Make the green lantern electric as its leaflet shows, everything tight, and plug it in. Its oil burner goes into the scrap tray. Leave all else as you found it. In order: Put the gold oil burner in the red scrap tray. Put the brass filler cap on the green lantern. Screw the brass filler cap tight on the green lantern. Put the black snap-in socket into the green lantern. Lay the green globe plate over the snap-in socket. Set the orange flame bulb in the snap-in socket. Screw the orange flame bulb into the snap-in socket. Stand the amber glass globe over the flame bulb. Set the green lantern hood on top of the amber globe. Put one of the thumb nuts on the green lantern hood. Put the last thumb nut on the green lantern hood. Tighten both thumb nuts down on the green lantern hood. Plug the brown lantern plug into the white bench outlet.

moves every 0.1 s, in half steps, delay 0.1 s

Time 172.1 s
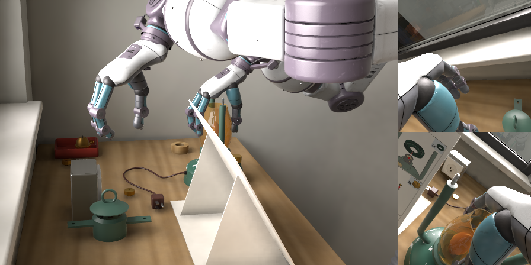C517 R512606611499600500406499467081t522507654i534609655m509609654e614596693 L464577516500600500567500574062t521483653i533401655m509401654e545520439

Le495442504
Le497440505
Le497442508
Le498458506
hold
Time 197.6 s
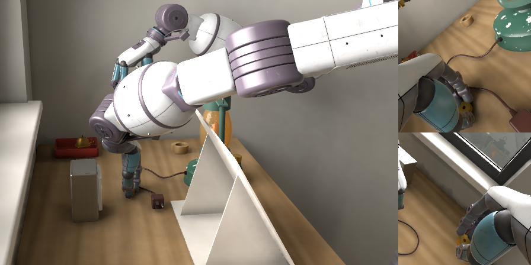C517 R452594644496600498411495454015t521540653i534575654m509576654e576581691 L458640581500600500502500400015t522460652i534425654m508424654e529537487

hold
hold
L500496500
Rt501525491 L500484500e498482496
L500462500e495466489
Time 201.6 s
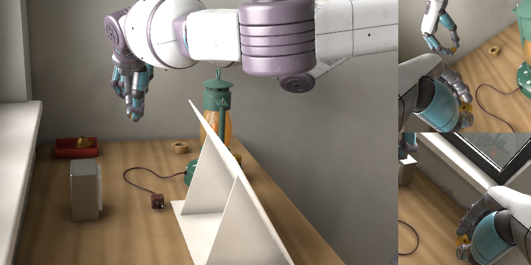C517 R452594644496600498411495454015t520539653i534573654m509575654e576581691 L462588583500600500524500403015t521460653i534425654m508424654e532523467

Rt502523492i498490496m500490495 L520464509500460500500e504436481
Rt501516496i498493498m500492497 L520462509500460500500e503438485
Rt501514496i498494498m500493497 L522464507500458500500e504444491
L521464505500458500500e505448493
Rt502515496 L522460507502460501500e503452499
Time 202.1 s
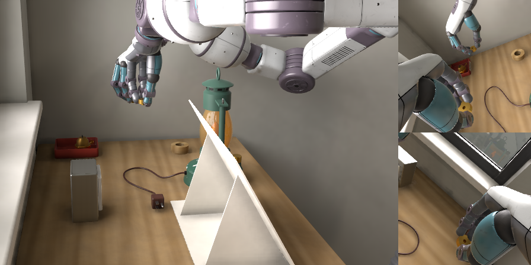C517 R452594644496600498411495454016t519539653i534574654m509576654e576581691 L467579584500600500557499418015t521460653i534425654m508424654e533508462

L522466507500460500500e502460504
L520466509500460500500e499464509
L520468509500460500500e498466513
L524482507498460499500
Rt502516495 L524484507500460500500t501477492m500513494
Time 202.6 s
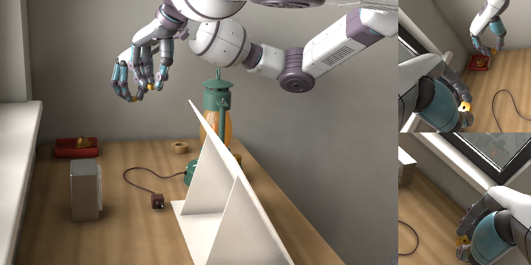C517 R452594644496600498411495454016t520539653i534574654m509576654e576581691 L472571586500600501582500443015t521460653i534425654m508424654e533498463

L524492507500458500500
Rt502517495i499492497m499492497 L526500508498458499500
Rt502519494i498491497m499491496 L523498509497460501500e490482539
Rt502520494i498490497 L523496509497460501500e490480539
Rt503521494m500490496 L525494510497460501500e491484542
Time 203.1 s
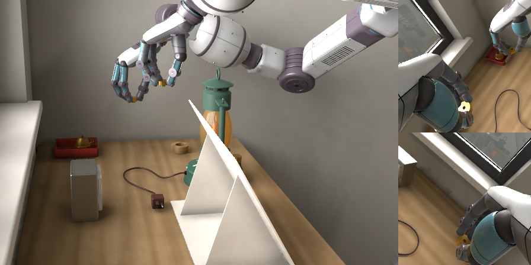C517 R452594644496600498411495454016t520539653i534574654m509576654e576581691 L479569588500600501597500476015t521460653i534425654m509424654e531495469

Rt503522493i498489496 L526498508498460499500e490490544
L526496508498460499500e488490545
L526500508498460499500e488492545
L526500508498460499500
L522494507497462501500
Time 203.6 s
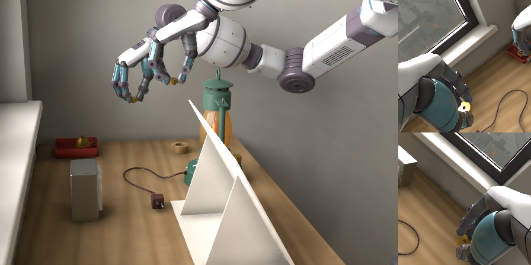C517 R452595644496600498411496454015t521539653i534574654m509576654e576582691 L485568590500600501599500511015t521460653i534425654m509424654e529493479

L520498506498468499500
L515500506498476499500
L511500502498484499500
L506500502498492499500
L503500502498496499500
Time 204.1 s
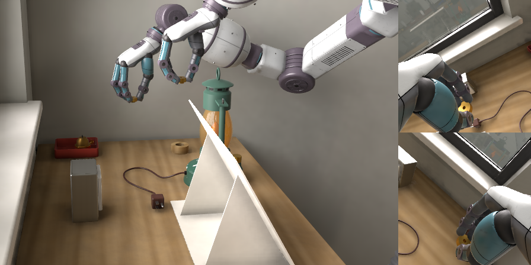C517 R452594644496600498411495454015t521539653i534574654m509576654e576581691 L489567591500600501593500536015t521460653i534425654m509424654e527492487

L502500501
hold
hold
B496500500
B484502500
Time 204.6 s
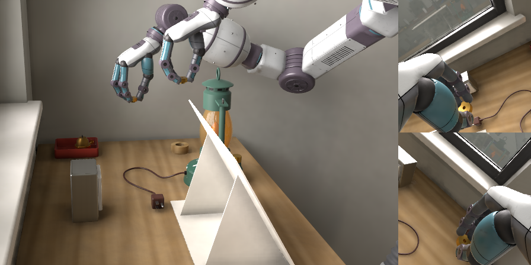C517 R452594644496600498411495454015t521539653i534574654m509576654e576581691 L490567591500600500593500537015t521460653i534425654m509424654e527492488

B467503500
B454504500
B449504500
B454504500
B467503500
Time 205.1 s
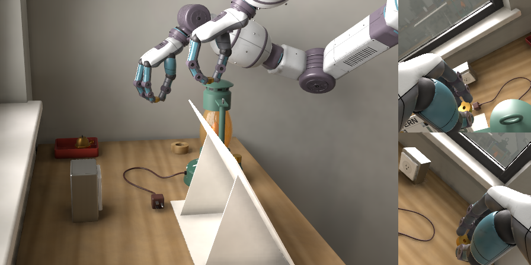C517 R471593645496600498411495454015t521539653i534574654m509576654e592581692 L509566592500600500593500537015t521460653i534425654m509424654e544492489

B485502500
hold
hold
hold
Rt504523493m499489496
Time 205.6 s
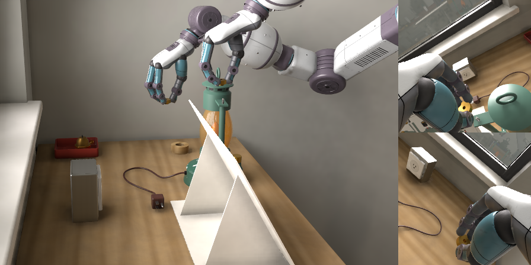C517 R475595645496600498411496454015t521539653i534574654m509576654e601581692 L513568592500600500593500537015t521460653i534425654m509424654e552493489

hold
hold
hold
Rt501521493m500491496
hold
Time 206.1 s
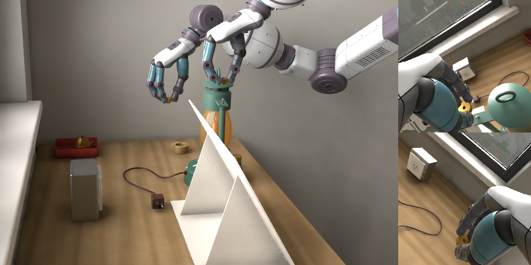C517 R477594645496600498411495454015t522539653i534575654m509575654e601581692 L515567592500600500593500537015t521460653i534425654m509424654e552492489

hold
L506504502
L506510502
Rt501520493i498490496 L505520503
L504526505
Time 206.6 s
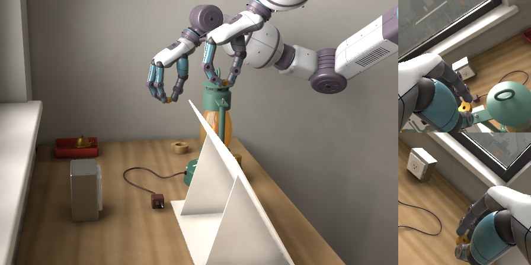C517 R477594645496600498411495454015t522539653i534575654m509575654e601581692 L515568592500600500593500537015t521460653i534425654m509424654e552493489

L504532505
Rt501522493i498488497 L502530501
Rt502525492i498487496m499489495 L501522498
Rt502525491 L501516498
Rt501524492 L500512500
